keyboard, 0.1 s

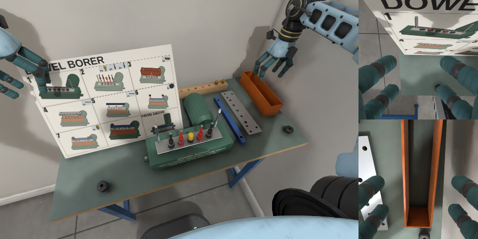R 354 366 517, -1 100 -1, 97 1 24, 70, tips 19 -43 131, 19 43 131, -19 43 131, -19 -43 131. L -362 241 291, 0 100 0, 96 0 29, 45, tips 19 30 131, 19 -30 131, -19 -30 131, -19 30 131. Base. Head -17 52. Camera 1295, 0 79 61, 100 0 0

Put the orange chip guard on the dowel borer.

R> f2 L> x1
